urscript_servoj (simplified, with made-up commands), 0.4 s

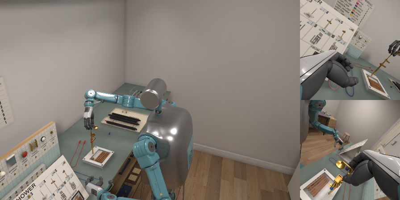R joints 97 -1 -61 42 107 -92 -51, 541 44 260, -21 5 -98, -16 98 9, 19, tips 15 30 125, 21 62 125, 4 65 126. L joints -28 14 38 126 101 -53 11, 348 303 111, 36 -89 -26, -93 -38 0, 31, tips 15 -23 125, 21 -70 125, 4 -70 125. Torso joints 253. Base. Camera -218 1090 1125, 28 -84 -46, -94 -35 6
right: servoj([1.6946, -0.0093, -1.0615, 0.7298, 1.8676, -1.6026, -0.8859])
right: rq_move(206)
right: set_thumb([0.015, 0.030, 0.125])
right: set_index([0.021, 0.062, 0.125])
right: set_middle([0.004, 0.065, 0.126])
left: servoj([-0.4963, 0.2523, 0.6569, 2.1987, 1.7583, -0.9285, 0.1932])
left: rq_move(172)
left: set_thumb([0.015, -0.023, 0.125])
left: set_index([0.021, -0.070, 0.125])
left: set_middle([0.004, -0.070, 0.125])
set_torso([0.253])
set_base([0.000, 0.000, 0.0000])

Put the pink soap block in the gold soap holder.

right: rq_move(175)
right: set_thumb([0.015, 0.025, 0.125])
right: set_index([0.021, 0.068, 0.126])
right: set_middle([0.004, 0.070, 0.126])
left: set_thumb([0.016, -0.023, 0.125])
left: set_middle([0.004, -0.069, 0.125])
